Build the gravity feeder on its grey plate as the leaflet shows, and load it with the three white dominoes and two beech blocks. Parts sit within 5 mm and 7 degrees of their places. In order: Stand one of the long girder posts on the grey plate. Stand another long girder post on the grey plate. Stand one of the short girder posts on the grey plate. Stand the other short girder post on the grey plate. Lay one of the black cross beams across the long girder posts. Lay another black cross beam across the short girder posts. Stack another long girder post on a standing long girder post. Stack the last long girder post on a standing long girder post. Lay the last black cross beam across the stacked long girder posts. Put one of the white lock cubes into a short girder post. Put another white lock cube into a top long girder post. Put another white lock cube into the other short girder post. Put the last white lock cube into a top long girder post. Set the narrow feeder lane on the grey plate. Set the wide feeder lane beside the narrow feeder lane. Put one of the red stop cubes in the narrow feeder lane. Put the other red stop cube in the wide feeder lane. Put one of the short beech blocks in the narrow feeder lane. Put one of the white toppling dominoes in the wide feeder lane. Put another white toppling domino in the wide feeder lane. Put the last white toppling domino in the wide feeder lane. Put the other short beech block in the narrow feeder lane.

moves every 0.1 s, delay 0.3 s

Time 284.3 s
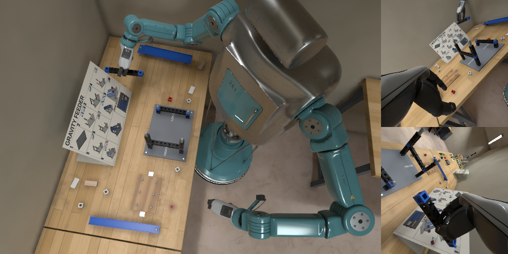C569 R432760417467594505483499401016t515531624i521562625m504563625e511742459 L536757268500600508595503468022t515479624i516427625m506457574e629704259

R517496468e501508485 L501499495498502500500
R516495468
R515494468
R513494472
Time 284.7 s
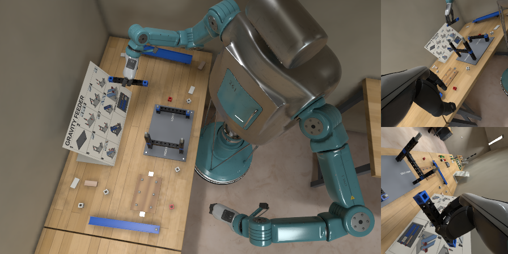C569 R439759404467594505483499401016t515531624i521562625m504563625e512744454 L537756263499600500591501458022t515479624i516427625m506457574e628703259

R511497479
R508499488
R504500495t502509498m500497499
hold
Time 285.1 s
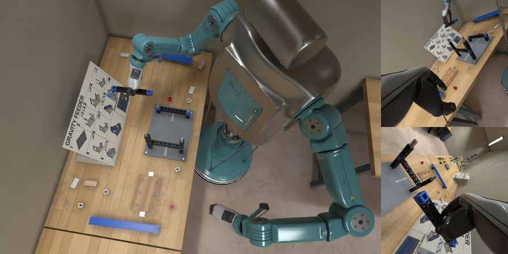C569 R444756391467594505483499401016t515531624i521562625m504563625e511747448 L537756263499600500590500457022t515479624i516427625m506457574e628703259

hold
hold
R500500499 B500500499
R499500498500499500500 B500500498
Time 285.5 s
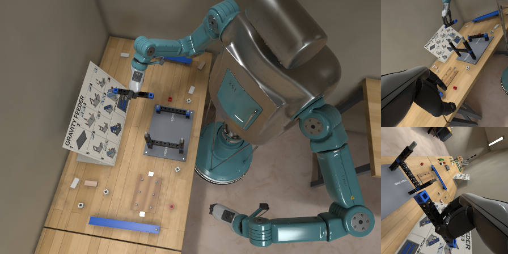C569 R446756389467594504483499401016t516531625i521562625m504563625e512747446 L537756263499600500590500457022t515479624i516427625m506457574e628703259

R499500497e499500495 B500501497
R499499496500499500500 B500501495
R500499495500499500500 B500501494
R499500494500498500500 B500501493
R499500493500498500500 B500501491
